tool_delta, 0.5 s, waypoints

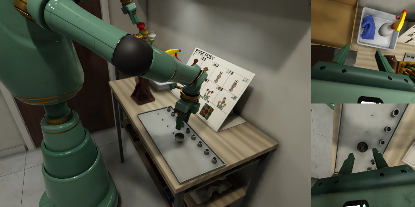R 114 489 627, -10 99 5, 58 2 81, 51. L -119 231 1294, 34 93 16, 42 0 -91, 70. Base. Camera 1393, 1 53 84, 100 -1 0

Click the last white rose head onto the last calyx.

R497498569500500501500 L500500500 B500500500
